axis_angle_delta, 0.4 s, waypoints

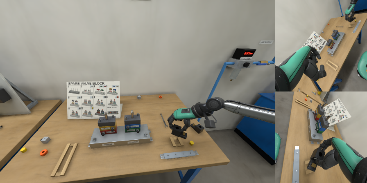R 427 -262 165, 0 0 -100, 57 82 0, 34, tips 15 22 124, 24 71 125, 7 71 125, -10 43 56, -22 42 51. L 270 328 446, 0 0 -100, -86 51 0, 12, tips 17 -28 106, 17 -67 108, 6 -44 74, -10 -40 66, -21 -39 59. Base. Camera 115 -11 600, 85 -10 -52, -11 -99 1

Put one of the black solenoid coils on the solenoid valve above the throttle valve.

right position: 0.3 13.5 6.5; rotation: 0.00 0.01 -1.00 18.7; gripper: 1.9; thumb: 0.3 2.9 -0.9; index: -0.2 -1.4 -0.3; middle: -0.1 -1.4 -0.5; ring: -0.1 0.0 0.0; little: 0.0 0.0 0.0
left position: 0.0 0.1 0.0; rotation: -0.70 -0.71 0.04 0.1; gripper: 1.2; thumb: 0.0 0.0 0.0; index: 0.0 0.0 0.0; middle: 0.0 0.0 0.1; ring: 0.0 0.0 0.0; little: 0.0 0.0 0.0
base: 0.0 0.0 0.0
